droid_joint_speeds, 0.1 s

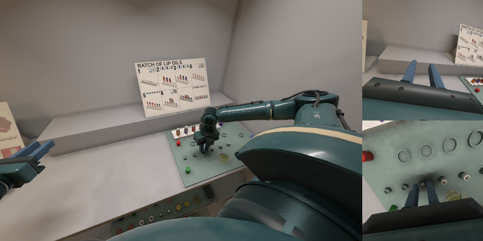R joints 71 83 -94 116 77 -70 53, 345 -389 39, 0 0 -100, -31 -95 0, 21. L joints -61 136 33 118 -37 -43 -36, 562 141 244, 86 -50 -14, -50 -86 0, 32. Torso joints 416. Base. Head -37 38. Camera 98 -53 537, 63 -48 -61, -61 -79 0

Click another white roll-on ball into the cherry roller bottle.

[0.00, -0.01, 0.00, -0.01, 0.00, 0.00, 0.00, 0.93, 0.00, 0.00, 0.00, 0.00, 0.00, 0.00, 0.00, 0.71, 0.000, 0.000, 0.000, 0.00, 0.00, 0.00]
